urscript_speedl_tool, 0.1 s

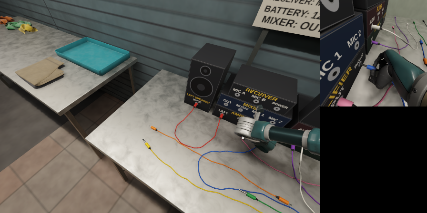R 479 627 348, 28 85 44, 84 0 -55, 2, tips 18 34 106, 18 57 108, 7 45 62, -10 43 55, -22 42 51. Base. Camera 652, 0 74 67, 100 0 0

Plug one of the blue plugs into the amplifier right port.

speedl(in_tool([0.006, 0.003, 0.002, 0.00, 0.00, 0.00]), a=5)
rq_move(255)
set_thumb([0.000, 0.000, 0.000])
set_index([0.000, 0.000, 0.000])
set_middle([0.000, 0.000, 0.000])
set_ring([0.000, 0.000, 0.000])
set_little([0.000, 0.000, 0.000])
set_base([0.000, 0.000, 0.00])
